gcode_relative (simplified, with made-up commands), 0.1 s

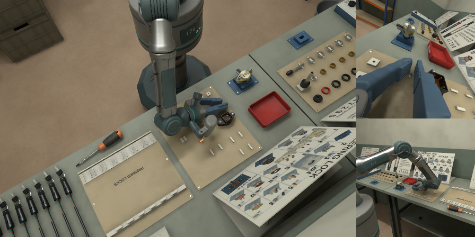R 537 -234 22, 29 88 -37, 95 -24 17, 10. Camera 792 -682 964, -33 28 -90, 72 69 -5

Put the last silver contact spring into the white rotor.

G91 G1 X0.0 Y0.0 Z0.0 A0.0 B0.0 C0.0 S9.5
